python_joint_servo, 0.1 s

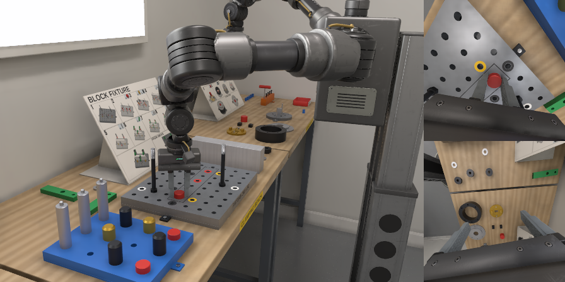R joints 135 42 -125 114 -75 28 -116, 469 -331 312, 0 0 -100, 100 3 0, 110. L joints 94 43 -118 110 -65 -6 89, 465 313 45, 0 0 -100, 91 41 0, 29. Torso joints 802. Base. Camera 131 1215 514, 25 -92 -32, -96 -27 3
right.servo_j([2.365, 0.737, -2.189, 1.991, -1.306, 0.494, -2.028])
right.gripper.move(0.110)
left.servo_j([1.635, 0.753, -2.063, 1.923, -1.131, -0.107, 1.553])
left.gripper.move(0.029)
torso.move(0.802)
base.move(0.000, 0.000, 0.000)

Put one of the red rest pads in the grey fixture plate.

left.servo_j([1.633, 0.753, -2.063, 1.925, -1.130, -0.110, 1.555])
left.gripper.move(0.041)
